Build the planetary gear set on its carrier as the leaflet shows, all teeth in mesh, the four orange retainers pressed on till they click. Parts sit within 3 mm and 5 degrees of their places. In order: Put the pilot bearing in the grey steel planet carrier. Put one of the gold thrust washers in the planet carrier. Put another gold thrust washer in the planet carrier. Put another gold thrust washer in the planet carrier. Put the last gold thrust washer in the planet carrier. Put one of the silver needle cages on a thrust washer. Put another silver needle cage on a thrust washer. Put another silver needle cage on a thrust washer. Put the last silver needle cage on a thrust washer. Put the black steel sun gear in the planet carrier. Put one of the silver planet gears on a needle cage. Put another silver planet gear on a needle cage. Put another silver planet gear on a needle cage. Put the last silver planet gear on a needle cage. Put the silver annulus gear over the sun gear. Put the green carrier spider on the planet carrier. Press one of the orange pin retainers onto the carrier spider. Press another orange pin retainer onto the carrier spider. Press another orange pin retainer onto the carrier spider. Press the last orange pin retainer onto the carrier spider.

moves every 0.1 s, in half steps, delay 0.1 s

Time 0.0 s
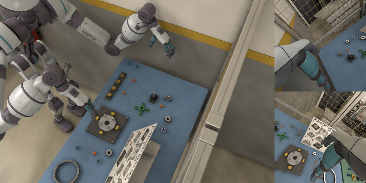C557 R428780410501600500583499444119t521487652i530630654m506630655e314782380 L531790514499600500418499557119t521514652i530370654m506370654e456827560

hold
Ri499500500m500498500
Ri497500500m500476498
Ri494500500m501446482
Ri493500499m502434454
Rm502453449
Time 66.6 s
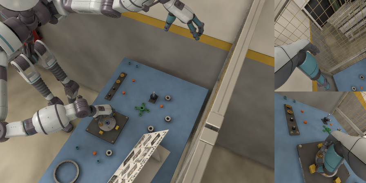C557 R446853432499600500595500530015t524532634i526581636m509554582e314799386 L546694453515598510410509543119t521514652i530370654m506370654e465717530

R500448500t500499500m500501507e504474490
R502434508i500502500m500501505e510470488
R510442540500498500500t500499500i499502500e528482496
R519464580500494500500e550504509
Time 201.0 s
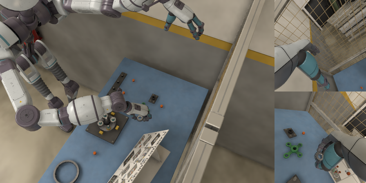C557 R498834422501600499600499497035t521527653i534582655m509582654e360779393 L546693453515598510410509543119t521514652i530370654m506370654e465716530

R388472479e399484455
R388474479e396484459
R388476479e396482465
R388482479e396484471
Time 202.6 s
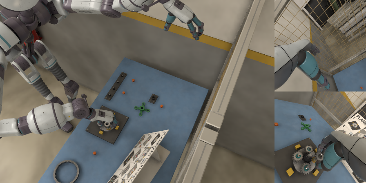C557 R452837414500600500600500497035t521527653i534582655m509582654e316777379 L545693453515598510410509543119t521514652i530370654m506370654e465716530

R502502500500506500500
R502504500500508500500
R500508500502510500500
R500510500500508500500
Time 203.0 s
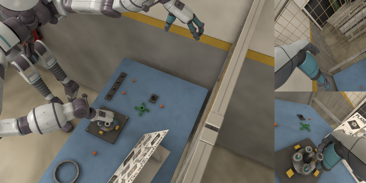C557 R452837414500600500600500494035t521527653i534582655m509582654e316778379 L546694453515598510410509543119t521514652i530370654m506370654e465717530

R500512500500504500500t500518496
R500510500
R500510500
R500510500
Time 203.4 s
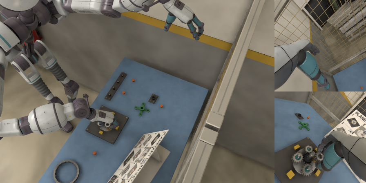C557 R452839414500600500600500490034t520527653i534582655m509582654e316779380 L546694453515598510410509543119t521514652i530370654m506370654e465717530

R500512500
R500510500
R500510500
R500508500
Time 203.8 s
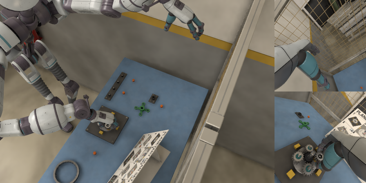C557 R452842414500600500600500490034t520527653i534582655m509583654e316780380 L546694453515598510410509543119t521514652i530370654m506370654e465717530

R500510500
R500510502
R498512502t502518496i498491497
R498512500
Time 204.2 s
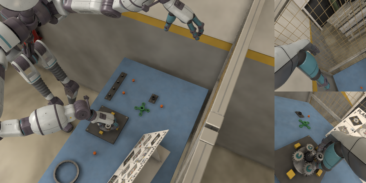C557 R452844414500600500600500491034t520528653i534582655m509583654e316781380 L546694453515598510410509543119t521514652i530370654m506370654e465717530

R498510500
R498510500
R500508502
R500506500
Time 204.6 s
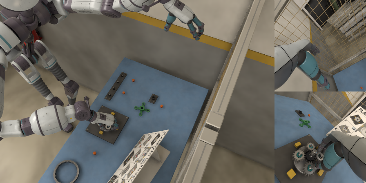C557 R452846414500600500600500491034t520528653i534582654m509583654e316782380 L546694453515598510410509543119t521514652i530370654m506370654e465717530

hold
R498500500
hold
hold
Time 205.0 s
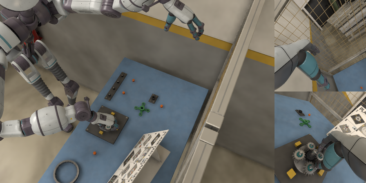C557 R452847413500600500600500491034t520528653i534582654m509583654e316782380 L546694453515598510410509543119t521514652i530370654m506370654e465717530

Rt501509499i499495499m500495499
Rt500500501i500499500m500499500
R500498500t500499500i500501500m500501500
hold
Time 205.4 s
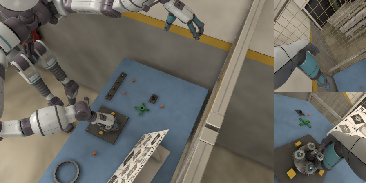C557 R452847414500600500600500491036t520527654i534583655m509584655e316782380 L546694453515598510410509543119t521514652i530370654m506370654e465717530

R498498502t500499499i500501499m500501499
R498494502i500501500
R498482500t501495500i500504500m500503500e500486496
R500464500t501494500m500503500e500478494
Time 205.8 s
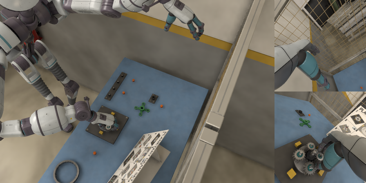C557 R452846414500600500600500491039t519527653i534585654m509586654e316782380 L546694453515598510410509543119t521514652i530370654m506370654e465717530

R500440500t501494500i500502500e500470494
R500424500t501499500i500502500m500503500
R500428500t501503500i500502500
R500450500t501504500
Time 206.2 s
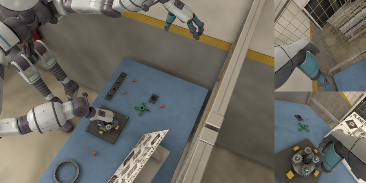C557 R452834414500600500600500490047t521522653i534589655m509590655e316777379 L545693453515598510410509543119t521514652i530370654m506370654e465716530

R500474500
hold
hold
hold
hold
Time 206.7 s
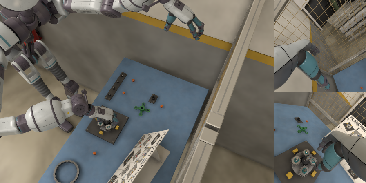C557 R452829414500600500600500490045t521525653i534590655m509591655e316775379 L546694453515598510410509543119t521514652i530370654m506370654e465717530

Rt500499501i500504500
Rt500483502i500523498m500512499
Rt499458497i499547491m499534496
Rt500443484i497553483m498553487
Rt500451478i496542481m497554479
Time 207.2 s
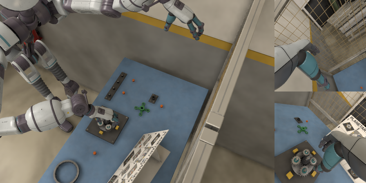C557 R452829414500600500600500490083t521506655i534615653m509605654e316775379 L546694453515598510410509543119t521514652i530370654m506370654e465716530

Rt500471480i497522486m497534482
Rt500488489i499512491m498516489
Rt500496495m499505496
hold
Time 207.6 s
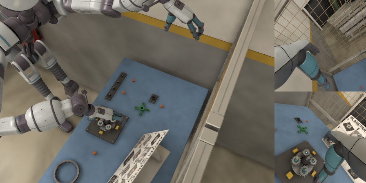C557 R452829414500600500600500490119t521457632i530657633m506658633e316775379 L546694453515598510410509543119t521514652i530370654m506370654e465716530

R500500498t501501500i500498502m500498502
R492496490500502500500t500506504i500494506m500495506
R482494478500504500500t500508508i500491508m500491508
R464494460500508498500t500508508i500495505m500495505
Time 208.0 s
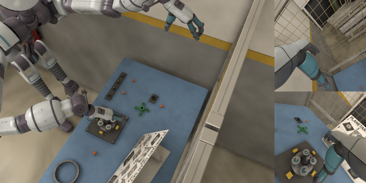C557 R452829413500600500600500490119t521457631i530657633m506658634e316775379 L546694453515598510410509543119t521514652i530370654m506370654e465717530

R451498443500510498500t500504505i500495504m500495504e436486493
R435502423500510500500t500503503i499500500m500499500e418480493
R425506413500510500500t500501500i500498501m500498500e410480497
R421514407500510500500t500498498i500499501m500499501e406484501
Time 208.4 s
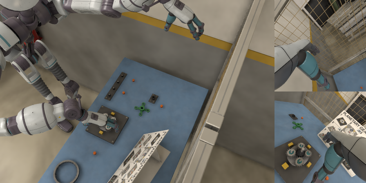C557 R442828403501600500599499484119t521465640i530650639m506651640e304772378 L546694453515598510410509543119t521514652i530370654m506370654e465717530

R423522409500510500500t500501501i501500500m500501500e410486505
R423530411500508500500t500503502i500498501m500499500e416488509
R423530409498510498500t500508505i500494503m500497501e418486511
R423530409498510498500t500501500i500499501m500499501
